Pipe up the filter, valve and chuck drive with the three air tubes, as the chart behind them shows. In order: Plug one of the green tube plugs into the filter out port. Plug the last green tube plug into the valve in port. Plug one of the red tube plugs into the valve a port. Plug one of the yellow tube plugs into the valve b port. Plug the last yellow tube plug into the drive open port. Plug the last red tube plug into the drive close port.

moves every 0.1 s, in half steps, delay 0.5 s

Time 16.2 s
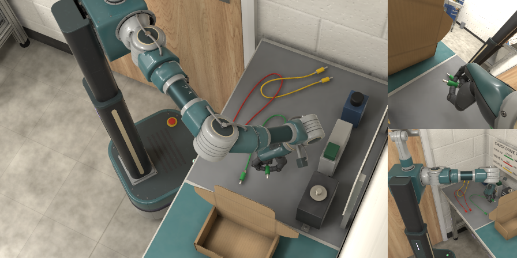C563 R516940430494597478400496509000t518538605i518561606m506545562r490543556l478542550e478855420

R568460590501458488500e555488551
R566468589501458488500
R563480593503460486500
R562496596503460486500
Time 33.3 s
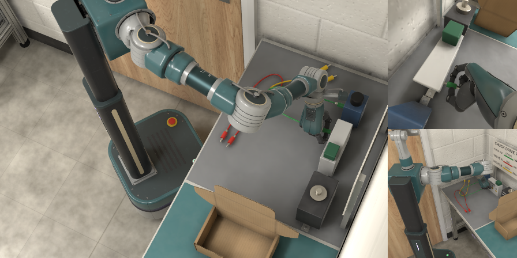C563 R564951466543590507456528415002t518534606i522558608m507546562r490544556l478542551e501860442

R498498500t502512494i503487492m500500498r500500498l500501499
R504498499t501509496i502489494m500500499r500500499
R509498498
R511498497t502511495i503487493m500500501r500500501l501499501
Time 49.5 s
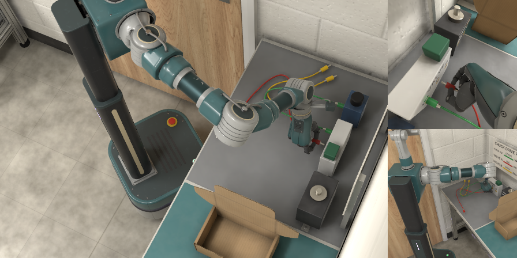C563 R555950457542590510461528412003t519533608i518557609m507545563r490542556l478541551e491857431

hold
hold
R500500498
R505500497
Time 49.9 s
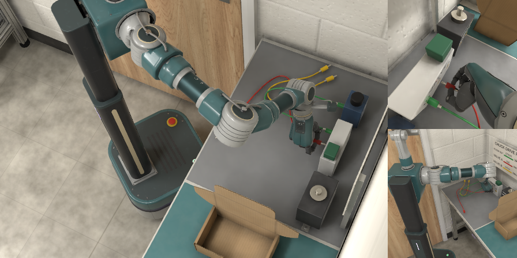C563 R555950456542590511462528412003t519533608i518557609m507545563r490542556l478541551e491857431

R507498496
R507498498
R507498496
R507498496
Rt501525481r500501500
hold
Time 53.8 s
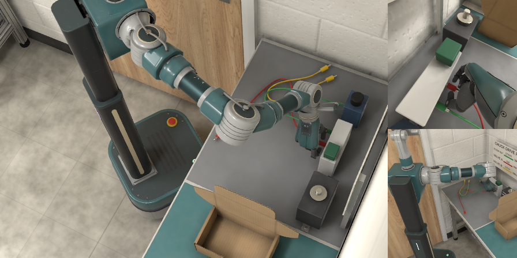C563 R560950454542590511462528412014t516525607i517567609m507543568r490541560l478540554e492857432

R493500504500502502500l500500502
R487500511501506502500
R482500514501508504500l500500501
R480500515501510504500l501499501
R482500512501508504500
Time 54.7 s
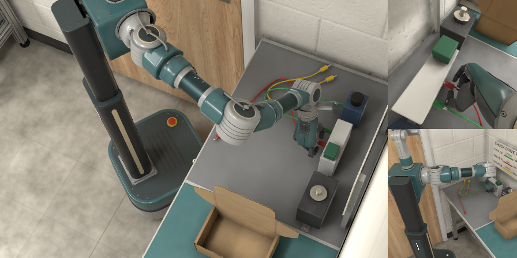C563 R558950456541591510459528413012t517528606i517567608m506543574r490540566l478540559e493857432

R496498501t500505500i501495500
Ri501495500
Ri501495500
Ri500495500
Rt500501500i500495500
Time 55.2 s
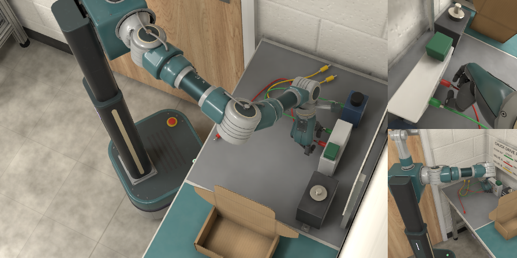C563 R556951457539592509455527415012t517528606i517567608m506543574r490540566l479539560e493857433

Rt500502500i500495500
R500498500t500503500i501494500
Rt500504500i501494500
Ri500499499
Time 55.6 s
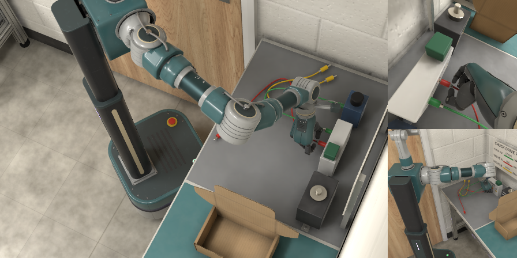C563 R555951457539592509455527415005t518532607i518561608m506543574r490540566l479539560e493857433

R502498500t501503498i501495497
R504500499m500500499r500500499l500501499
R504500499t501503498i501494497m500500498r500500498l500501498
R509498498t501504498i501493497m500500497
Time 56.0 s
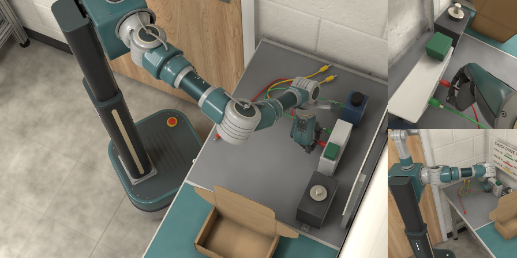C563 R555951457539592509455527415000t517535607i519556609m506543574r490540566l479539560e493857433

R511498497t500505497i501493496r500501498l500500498
R513496497t501506497m500500498r500501498
R514498495
R514498493t501507496i502491495r500500499l501500499
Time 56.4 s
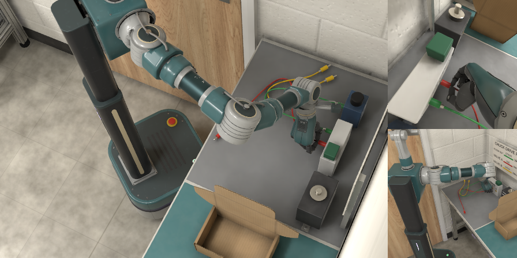C563 R556951457539592509455527415000t518536606i519554608m506543574r490540566l479539560e493857433

R514498493
hold
R504498501t501509496i501489494m500500499r500500499l500500499
R499496504
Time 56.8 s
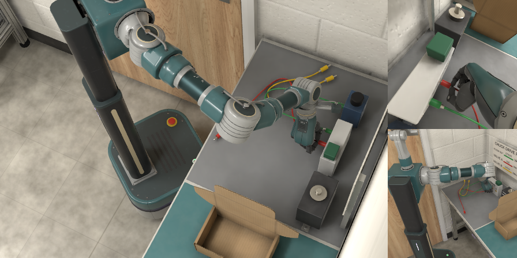C563 R556951457539592509455527415000t517536606i519554608m506543571r490541563l478540557e493858433

Rt501510495i501488493m500500498
R499498504
Rt501512493i502487491r500501499l500501499
R499498504
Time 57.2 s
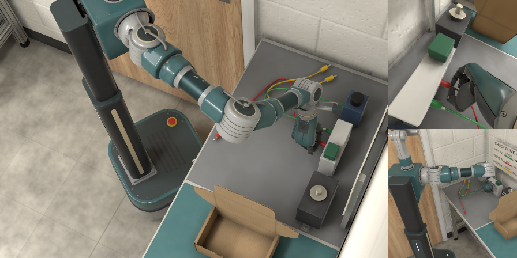C563 R556951456539592509455527415000t518536606i520554609m506543570r490541562l479540556e494858433

Rt502513493i503486491
Rt502511494i503488492
Rt501504498i501498496m500500502r500500502l500500501
Rt500494500i499510499r500500503l500500502
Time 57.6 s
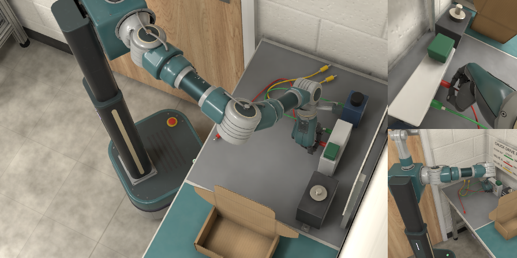C563 R556951456539592509455527415000t518536606i519554609m506543568r490541561l479540555e493858433

Rt500491501i499514499m500500502r500501503l501498504
Rt499489502i498513500m500500502r500500502
Rt499495500i499506500m500500505r500500502l501499503
Rr500499501
Rr500499501
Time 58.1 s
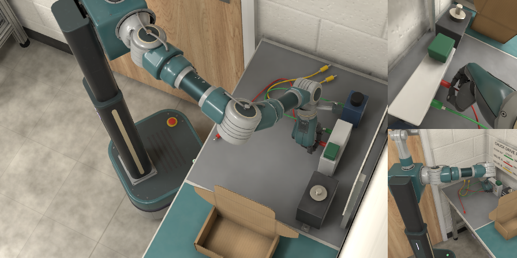C563 R556951456539592509455527415000t518536606i519554609m506543568r490542561l478541555e493858433

R496494501i500499501
R493488502r500499501
R490476506500498500500
R486464507498496500500
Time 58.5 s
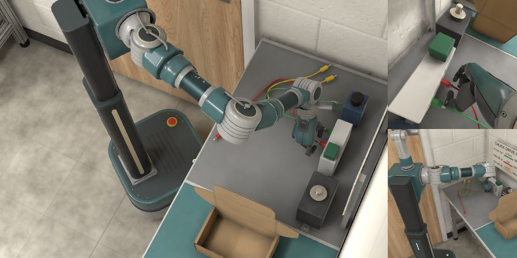C563 R557951457539592509455528415015t517526607i517568607m506543572r490542564l479539559e493858433

R485460517497490497500
R488464532495482495500
R496474557493474494500e514492512
R504488580493468494500
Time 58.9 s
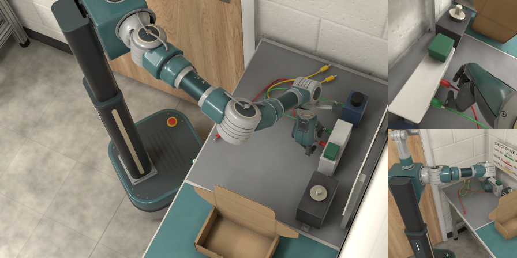C563 R556950457539592509456528415014t517526606i517568608m506543575r490541566l479539560e493857432

R512498600492464492500
R512506608492462492500
R511506610492462490500
R513506611494462490500
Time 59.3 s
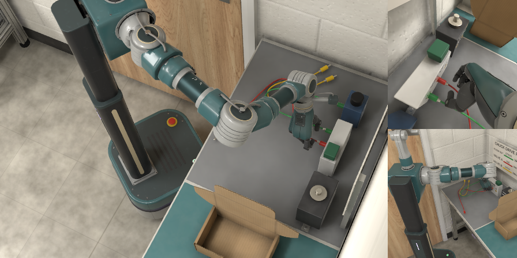C563 R554943460540591510462527411014t517526606i517567608m506543575r490540566l479539560e491856430

R513506609494462490500
R513506611495462488500e539508566
R513506611497462489500
R515504611497462489500
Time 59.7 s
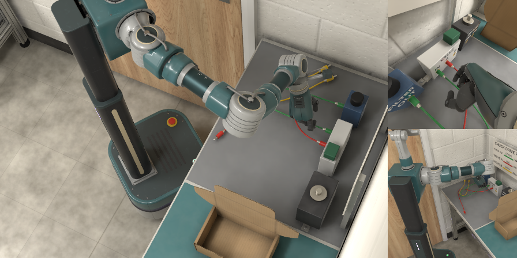C563 R556942479542590515485523404014t517526606i517567608m506543575r490540566l479539560e498856438

R514510600497464489500
R509518587499464487500
R505526561501470490500
R501534535500476492500
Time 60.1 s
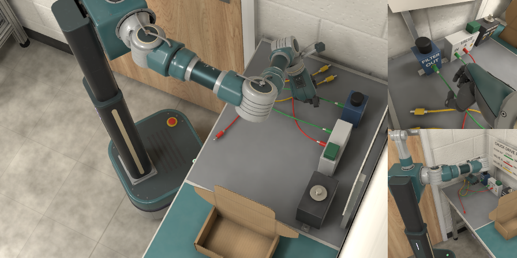C563 R560943501543588522512518402014t517526606i517567608m506543575r490540566l479539560e506858451

R500534515499486496500
R499528504500494498500
R498516500
hold
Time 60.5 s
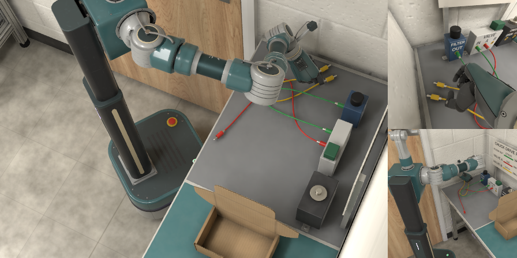C563 R563946522543585531538514408014t517526606i517567608m506543575r490540566l479539560e512861463

hold
hold
hold
R518506517
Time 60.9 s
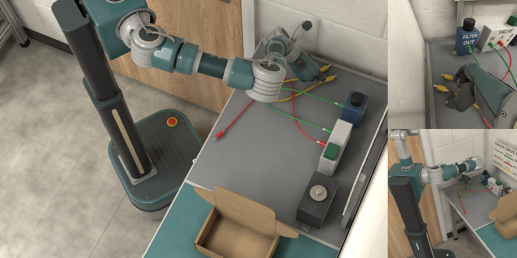C563 R564952527542584535549512413014t517526606i517567608m506543575r490540566l479539560e512865466

R535514532500500498500
R535520532e508512541
R518520519e505510530
R504518507
R497518505
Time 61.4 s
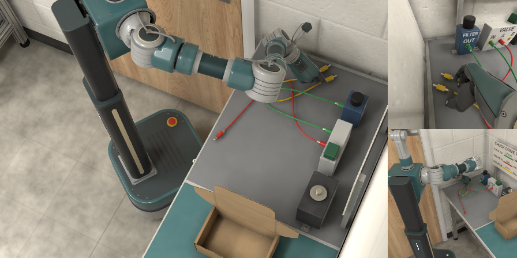C563 R564953526542583536549512413014t517526606i517567608m506543575r490540566l479539560e512865466

R494516507
R494516507
R495512505i500501499
R495510503
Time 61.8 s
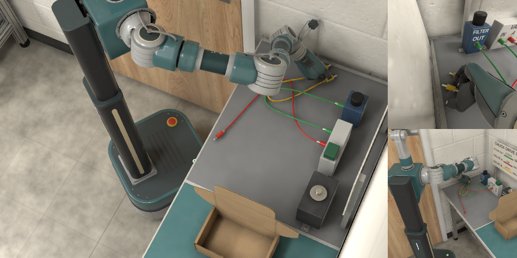C563 R570957532543583536549512414014t517526606i517567608m506543575r490540566l479539560e514868474

hold
hold
R498504501
Rt501503500i500498501
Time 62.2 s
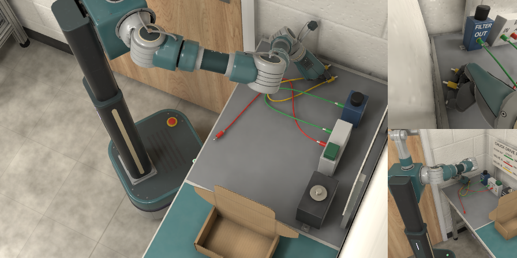C563 R570960533543583536549512414014t517526606i517567608m506543575r490540566l479539560e514870476

R498500500t501505500i500496501
R498496500500502500500i500496501
Ri500495500
Ri501495500
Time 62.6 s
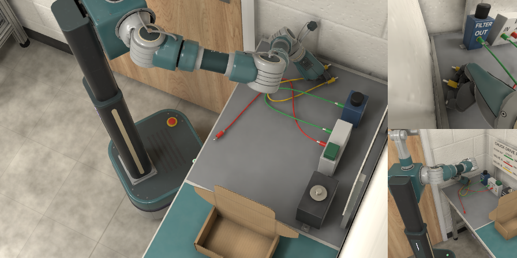C563 R569961533543583535549512413014t517526606i517568607m506543574r490540566l479539560e514870477

R496496501t500501500i501495500
R496496501t500502500i501495500
Rt500503500i501495500
Rt500499500i500499499
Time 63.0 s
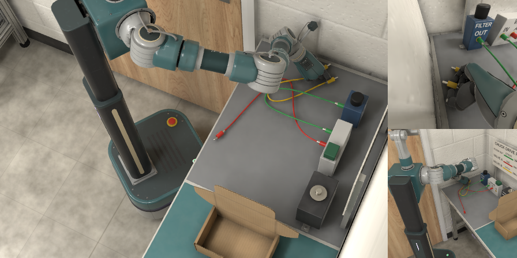C563 R570961533543584535548512413008t518531606i518564608m506543574r490540566l479539560e514870477

Rt501508495i501491494m500500498r500500498l500500498
Rt502518489i503484488m500500497r500500497l500500497
Rt503524485i505479484m500500497r500500497
Rt502521487i505480486m500500497r500500497l501500497
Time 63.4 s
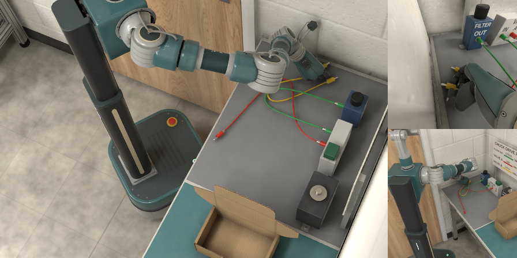C563 R569961533543583535548512413003t518532607i519558609m506543575r490540566l479539560e514870476

Rt501518490i504482489m500500497r500500497
Rt501514493i503486492m500500497r500500497l501501498
R498494500t500511494i502488493m500500497r500500497l500500498
R496488499m500500497l500500498
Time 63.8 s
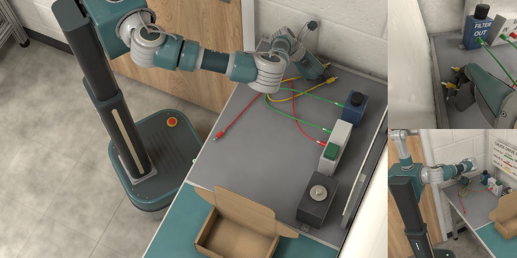C563 R569961533543583535548512413002t519533606i518558608m506543572r490540564l479539558e514870476

R493476496m500500497r500501497l500500498
R487462495
R485452492m500500497l500501499
R485446492500502500500
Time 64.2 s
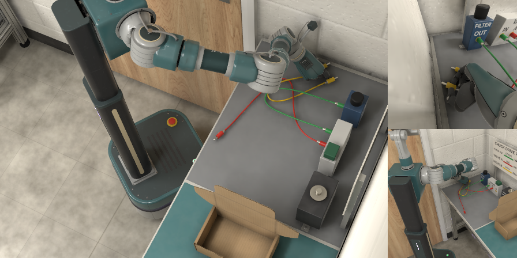C563 R569960533543583535548512413002t518534607i518557608m506543568r490540560l479540555e514870476

R485446488502506500500m500501498r499501499l500501499
R483446485501510502500
R478456474501516502500
R472466456501520504500t500512493i503487492m500501500r500502499l500501499
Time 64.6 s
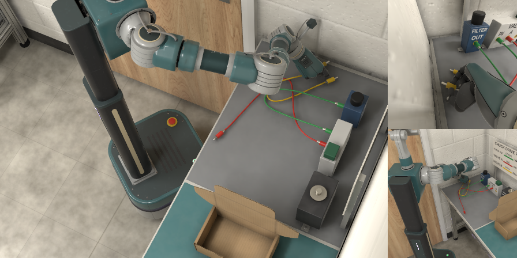C563 R568955532543583535548512413002t518534607i518557608m506543565r491541557l479540552e514868474

R463478437501522504500t500515491i503485490
R458486421503522505500t501517489i504483488e479486443
R456492414503522505500t501517490i504483489
R455494410503522505500t500514492i503485491
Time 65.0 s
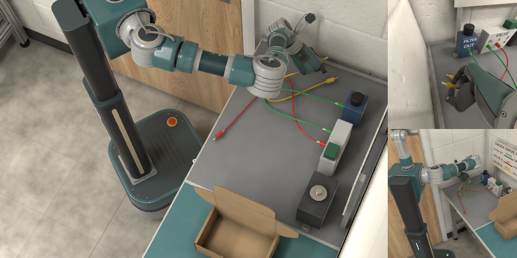C563 R565945529544583534544513411002t518534606i518557608m506544563r490542556l478541551e513862468

R455494410501522504500t500511494i503488493
R454494412501522504500
R454494412503522505500
R456496412503522503500
